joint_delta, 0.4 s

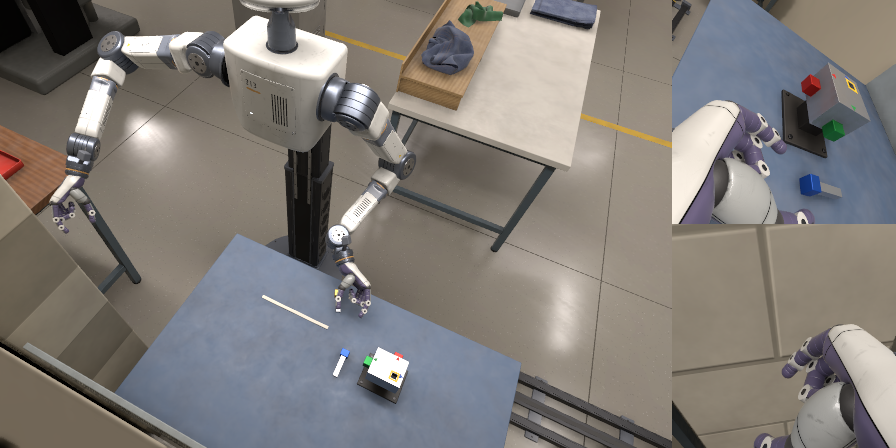R joints 3 76 -27 100 52 -12 71, 549 -403 198, 36 57 -74, 90 -43 11, 37, tips 14 11 124, 15 82 125, 6 43 74, -10 40 66, -21 39 60. L joints -32 19 -8 111 118 57 2, 381 392 84, 95 12 -30, 18 -96 20, 37, tips 15 -11 124, 15 -82 125, 6 -44 74, -10 -40 66, -22 -39 59. Torso joints 910. Base. Camera 899 510 1224, -55 -20 -81, -43 90 6

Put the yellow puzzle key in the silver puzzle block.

R500500501501499498501501t500500500i500500500m500500499r500500500l500500500 L481434453577533681305501t500501500i500500500m500500500r500500499l501501499 B500500500
